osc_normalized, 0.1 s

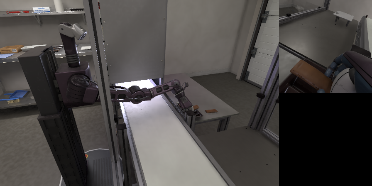R 706 -136 13, 40 10 -91, 7 -99 -8, 17, tips 14 16 90, 15 54 92, 5 37 57, -8 35 51, -18 33 46. Camera 215 -877 601, 19 86 -47, 97 -23 -3

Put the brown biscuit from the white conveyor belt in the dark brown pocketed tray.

[0.000, 0.000, -0.009, 0.000, 0.000, 0.000, 0.64, 0.000, 0.000, 0.000, 0.000, 0.000, 0.000, 0.000, 0.000, 0.000, 0.000, 0.000, 0.000, 0.000, 0.000, 0.000]
